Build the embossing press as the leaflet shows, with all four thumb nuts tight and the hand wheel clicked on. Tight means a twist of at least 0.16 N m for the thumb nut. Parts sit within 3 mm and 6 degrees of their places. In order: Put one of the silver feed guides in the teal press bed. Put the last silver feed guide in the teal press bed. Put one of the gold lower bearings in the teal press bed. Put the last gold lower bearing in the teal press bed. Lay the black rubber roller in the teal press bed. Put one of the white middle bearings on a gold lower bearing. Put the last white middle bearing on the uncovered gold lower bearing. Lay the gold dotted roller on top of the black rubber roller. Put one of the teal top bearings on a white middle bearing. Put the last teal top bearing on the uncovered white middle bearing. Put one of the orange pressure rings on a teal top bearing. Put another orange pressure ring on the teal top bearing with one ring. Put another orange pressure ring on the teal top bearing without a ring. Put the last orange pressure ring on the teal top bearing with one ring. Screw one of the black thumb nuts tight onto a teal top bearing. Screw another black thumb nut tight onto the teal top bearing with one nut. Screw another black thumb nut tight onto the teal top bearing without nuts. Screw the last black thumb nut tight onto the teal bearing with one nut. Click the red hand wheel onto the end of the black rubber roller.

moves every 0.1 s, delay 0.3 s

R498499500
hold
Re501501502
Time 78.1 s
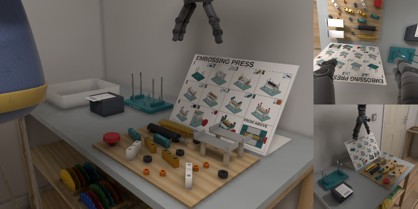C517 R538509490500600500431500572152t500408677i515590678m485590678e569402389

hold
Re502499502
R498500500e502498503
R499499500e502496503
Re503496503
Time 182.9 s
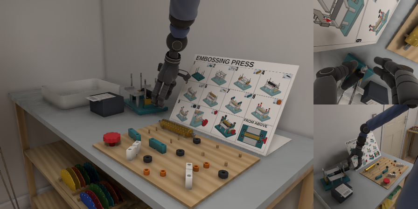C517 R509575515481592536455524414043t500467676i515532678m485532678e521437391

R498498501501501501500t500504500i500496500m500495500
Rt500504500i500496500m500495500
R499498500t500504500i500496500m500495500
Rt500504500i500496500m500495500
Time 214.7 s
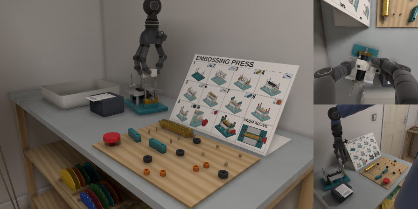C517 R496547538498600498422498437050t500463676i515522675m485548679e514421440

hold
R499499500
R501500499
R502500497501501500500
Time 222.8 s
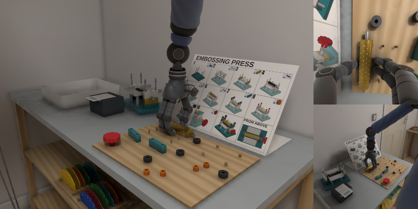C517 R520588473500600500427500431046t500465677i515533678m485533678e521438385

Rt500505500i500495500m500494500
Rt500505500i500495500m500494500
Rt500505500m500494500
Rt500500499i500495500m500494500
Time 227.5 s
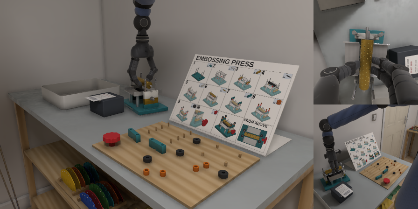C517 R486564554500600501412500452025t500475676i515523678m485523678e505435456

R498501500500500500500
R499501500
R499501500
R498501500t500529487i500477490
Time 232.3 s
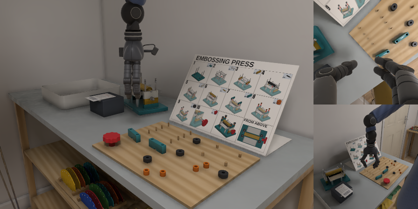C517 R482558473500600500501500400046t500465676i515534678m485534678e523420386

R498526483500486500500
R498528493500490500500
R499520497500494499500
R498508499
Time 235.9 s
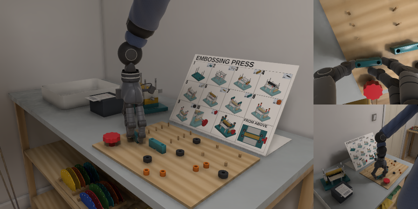C517 R482586457500600500535500406046t500464675i515549678m485517673e520438377

R497472516499515500500i500469494
R497473525499517500500t500516496i500468494
R498474537499517500500t500517496m500499500
R497477544499516500500e503492538
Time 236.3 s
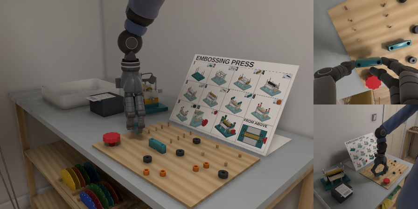C517 R481574460500600500522500402049t500464676i515549679m485522675e521433377

R497480549499515500500e502493543
R497482550499514500500e500496543
R496484550500515500500e498496543
R496485550500516499500e497498541
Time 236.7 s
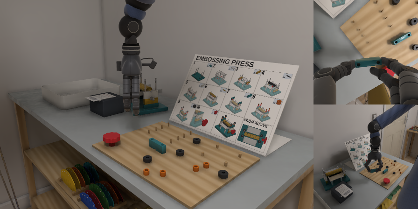C517 R481565476500600500499500400049t500463676i515548679m485522675e522429393

R497485550500517499500t500517496i500470494m500501500e495500541
R497485550500517500500e493501541
R497485550500516500500e492498541
R496485551500517499500
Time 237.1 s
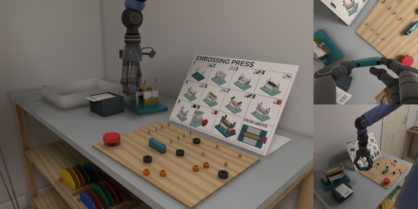C517 R480558498500600499475499403049t500463676i515548679m485521675e520428413

R496485551500517499500
R496485551500517500500e487490544
R497485550501517500500e486483544
R497485551501517499500e484489543
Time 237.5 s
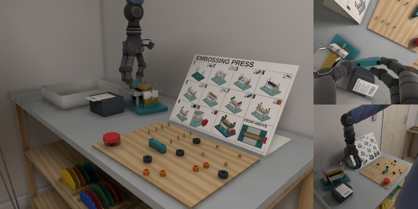C517 R479552521499600499450498413050t500463676i515548679m485522675e516427432

R497486550500516499500e482495542
R496485550500514500500e479484545
R497487550501514500500e478487544
R497489550501515499500e477495542
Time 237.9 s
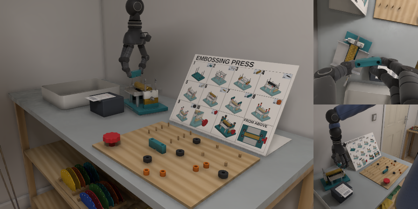C517 R478546544499600499429498429050t500463676i515548679m485522675e509421452

R496495544500516499500
R497500537500517499500e477501534
R498507524501515500500e484503523
R498516512501512500500
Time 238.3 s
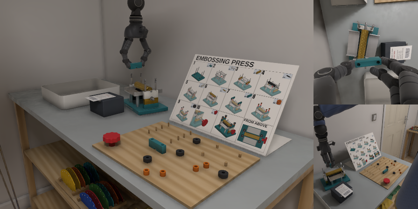C517 R477542566498600499415498448050t500463676i515548679m485522675e498418470

R499515503501508499500
hold
R499499500
hold
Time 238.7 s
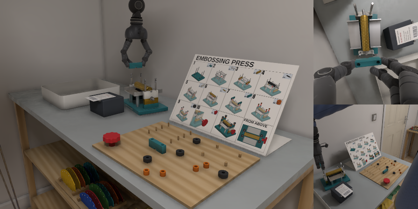C517 R476548575497600499405497468050t500463676i515548679m485522675e493421477

hold
R498499500500500500500
R498499500
hold
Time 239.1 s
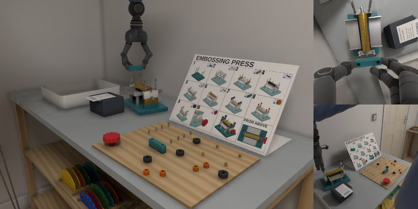C517 R476548575498600500405498468050t500463676i515548679m485522675e493421476

R498499500
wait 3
R499499499
R500501497499500500500
R501502496
R501501496499500499500
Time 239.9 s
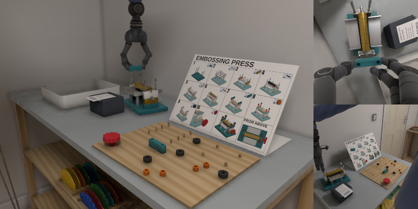C517 R476548575498600500405498468050t500463676i515548679m485522675e493421476

R501501496499500499500
R500503498
R499504500
R499504500
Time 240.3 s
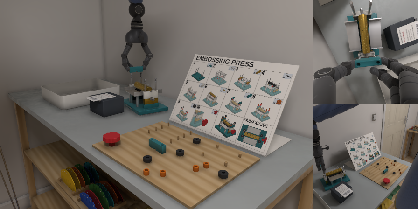C517 R477549574498600498405498468050t500463676i515548679m485522675e493422476

R499504500
R498504500
R498504500
R499504500
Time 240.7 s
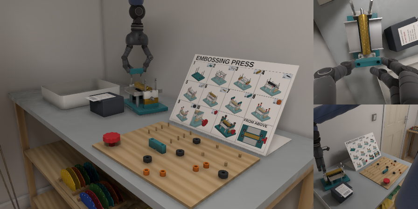C517 R478552573498600498405498468050t500463676i515548679m485522675e493423476

R499504500
R498505500
R498505500
R498504500
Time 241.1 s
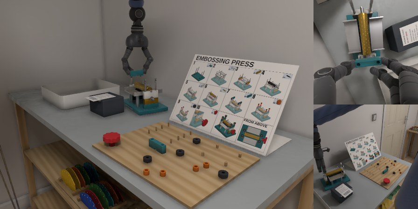C517 R478554573498600498405498468050t500463676i515548679m485522675e493425477

R499503500
hold
hold
R498498500
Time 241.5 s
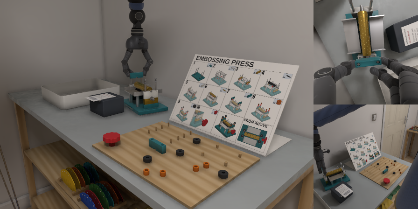C517 R478557573498600498405498468050t500463676i515548679m485522675e492426477

hold
R498502500
R499511500
R499516500
R499514500
R499509500
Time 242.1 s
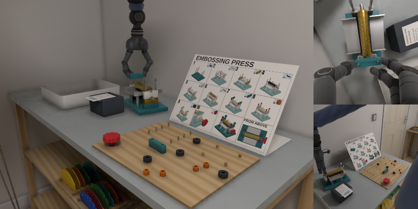C517 R478558573498600498405498468050t500463676i515548679m485522675e492428477

hold
hold
hold
hold
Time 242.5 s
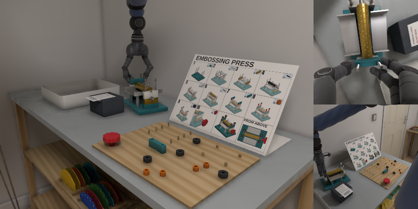C517 R478564574498600498405498468050t500463676i515548679m485522675e491431478

Rt500510498i500481497
Rt500502500i500497500
Rt500499500i500501500m500501500
Rt500498500i500502500m500503500
Rt500497500i500503500m500504500
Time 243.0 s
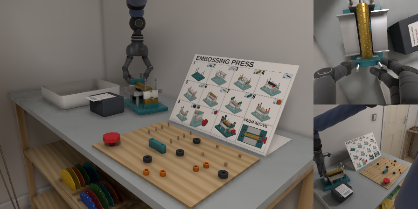C517 R478564574498600498405498468052t500462677i515549679m485522675e491431478

Rt500493500i500506500m500510501
Rt500488500i500511500m500522503
Ri500507499m500522503
Ri500501499m500516502
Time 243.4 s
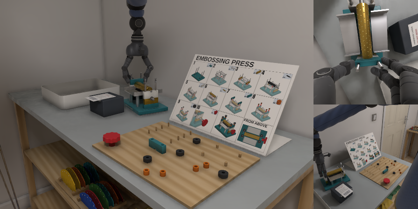C517 R478564574498600498405498468059t500458677i515552679m485527675e491431478

Ri500496499
R498492500i500494500m500503500
R498474500500501500500i500493500m500502500
R500461494500504500500i500495500
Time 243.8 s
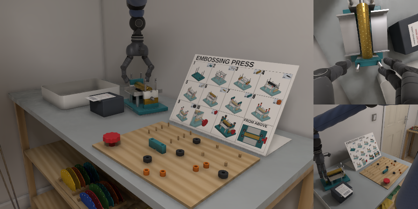C517 R478564574498600498405498468082t500448677i515557678m485549678e491431478

R502463479500510500500e518479479
R504472464499514500500
R507485454499513500500
R508496449500510501500
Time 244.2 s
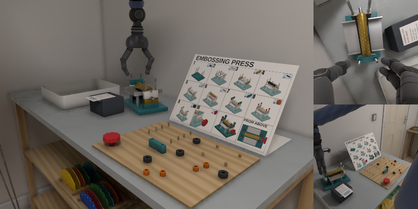C517 R478551570499600499403499476080t500448677i515551678m485550678e497423472

R507502447499509501500
R507504448499509500500
R507505449499509500500e519504454
R507506447499510500500e517503454
